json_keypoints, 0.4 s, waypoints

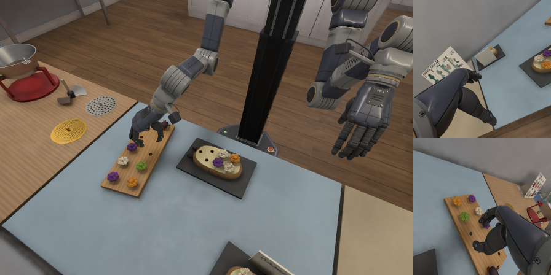R 625 -225 110, 0 0 -100, 70 -71 0, 46, tips 15 16 124, 24 77 126, 7 78 125, -10 40 66, -21 39 60. L 470 295 269, 0 0 -100, -100 0 0, 96, tips 15 12 123, 21 -106 124, 4 -106 125, -13 -107 122, -28 -104 102. Base. Camera 926 132 663, -57 -27 -78, -45 89 2
{"right": {"points": [625.2, -225.2, 229.9, 601.6, -201.3, 110.1, 648.0, -248.3, 109.8], "thumb": [15.2, 16.4, 124.3], "index": [23.7, 77.4, 125.6], "middle": [6.6, 77.5, 125.3], "ring": [-9.6, 40.0, 65.7], "little": [-21.2, 39.1, 59.8]}, "left": {"points": [470.4, 295.5, 389.2, 412.2, 295.4, 269.3, 528.2, 295.4, 269.1], "thumb": [15.0, 12.0, 123.1], "index": [21.1, -105.7, 124.2], "middle": [4.0, -106.2, 125.3], "ring": [-12.6, -106.9, 121.5], "little": [-28.2, -104.4, 102.2]}, "base": [0.0, 0.0, 0.000]}

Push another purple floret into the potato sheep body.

{"right": {"points": [642.4, -307.4, 209.0, 619.4, -283.7, 89.0, 665.4, -330.7, 88.9], "thumb": [15.4, 16.5, 124.4], "index": [23.6, 77.9, 125.5], "middle": [6.7, 77.6, 125.3], "ring": [-9.6, 40.1, 65.8], "little": [-20.9, 39.1, 59.1]}, "left": {"points": [470.4, 295.1, 389.3, 412.3, 295.1, 269.3, 528.3, 295.1, 269.2]}, "base": [-0.1, -0.2, 0.000]}
